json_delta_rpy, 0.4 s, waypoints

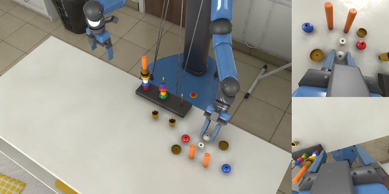R 638 2 206, 0 0 -100, 0 -100 0, 94. L 588 549 24, 70 9 -71, 12 -99 0, 35. Camera 1276 889 1217, -44 -44 -78, -67 74 -4

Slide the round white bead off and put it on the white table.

{"right": {"position": {"x": -0.2, "y": -0.1, "z": 0.3}}, "left": {"position": {"x": 0.0, "y": 0.0, "z": -2.0}, "rotation": {"roll": -0.2, "pitch": 0.1, "yaw": 0.1}, "grip": 0.34}}
